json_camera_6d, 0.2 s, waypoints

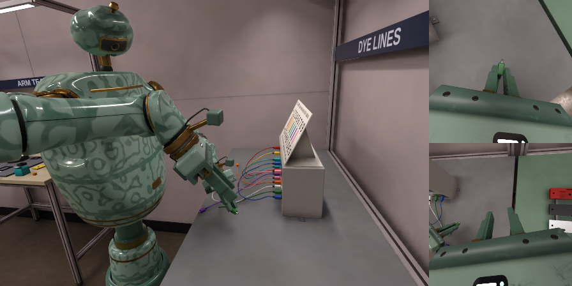R 29 95 459, 67 71 23, 3 29 -96, 30. L 59 220 785, 44 86 -25, -79 23 -57, 13. Base. Camera 528, -8 -96 -28
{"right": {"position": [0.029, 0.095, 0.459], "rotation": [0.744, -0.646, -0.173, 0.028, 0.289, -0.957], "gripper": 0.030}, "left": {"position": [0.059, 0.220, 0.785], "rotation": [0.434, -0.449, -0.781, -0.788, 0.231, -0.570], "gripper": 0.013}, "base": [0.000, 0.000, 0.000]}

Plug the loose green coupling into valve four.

{"right": {"position": [0.029, 0.095, 0.459], "rotation": [0.744, -0.645, -0.172, 0.027, 0.288, -0.957], "gripper": 0.030}, "left": {"position": [0.066, 0.186, 0.826], "rotation": [0.485, -0.456, -0.746, -0.738, 0.245, -0.629], "gripper": 0.000}, "base": [0.000, 0.000, 0.000]}
